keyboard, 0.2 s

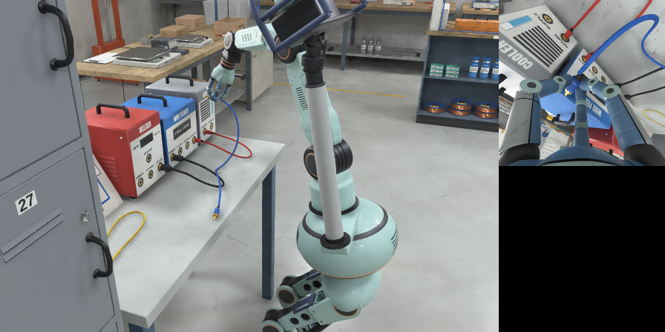R -147 586 1788, -38 91 18, -12 15 -98, 7, tips 0 -25 145, 4 2 146, -5 1 146. Base. Camera 1696, -1 45 89, 100 1 0

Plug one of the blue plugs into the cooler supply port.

> d17 f26 w43 k1 e5 z29
